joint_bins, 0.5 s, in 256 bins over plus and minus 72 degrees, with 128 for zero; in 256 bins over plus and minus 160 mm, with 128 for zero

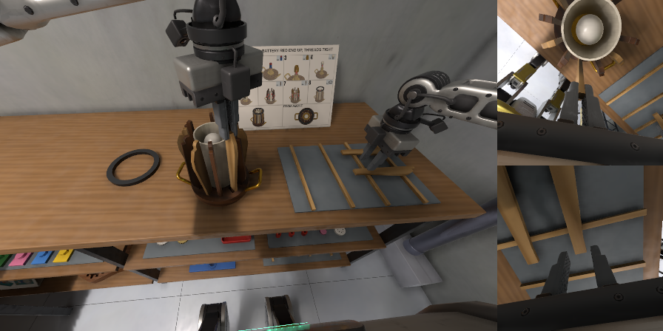R joints 94 72 -101 99 -90 83 -61, 426 -388 71, 0 -1 -100, -100 3 0, 31. L joints 109 17 -85 98 -70 98 -64, 374 8 244, 0 0 -100, 54 -84 0, 7. Torso joints 417. Base. Head -5 48. Camera 118 -7 429, 67 -6 -74, -9 -100 0

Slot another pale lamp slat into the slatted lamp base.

128 128 128 128 128 128 128 71 127 129 127 127 126 128 126 0 128 128 128 128 128 128
